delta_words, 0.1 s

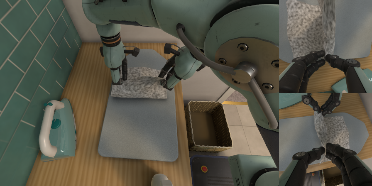R 76 438 317, -39 91 16, 31 -4 95, 0, tips 0 -12 178, 15 9 179, -15 10 178. L -101 465 346, 0 100 -8, -7 -8 -99, 0, tips 0 11 174, 15 -10 176, -15 -11 177. Camera 604, -4 86 51, 100 5 0

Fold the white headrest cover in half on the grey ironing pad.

R down 1 away 1 tipaway 0t500526486i500480490m500481491 L right 0 tipaway 0t500484492i500511495m500514494
